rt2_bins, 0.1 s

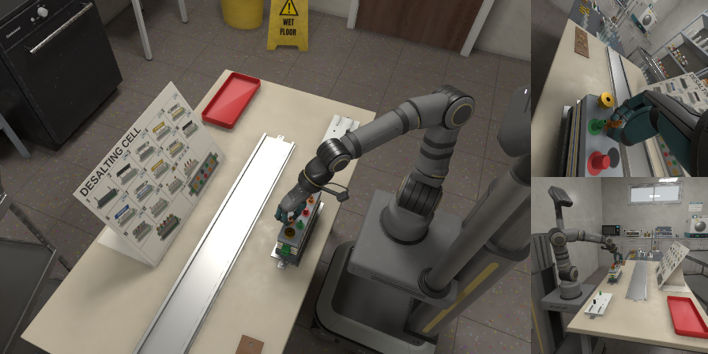R 353 227 111, 2 1 -100, 64 76 2, 10, tips 12 28 104, 20 51 105, 5 49 104. Base. Camera 189 754 1033, 24 -54 -80, -92 -40 0

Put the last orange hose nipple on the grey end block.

0 128 129 130 126 128 128 209 128 128 128 128 128 128 128 128 128 128 128 128
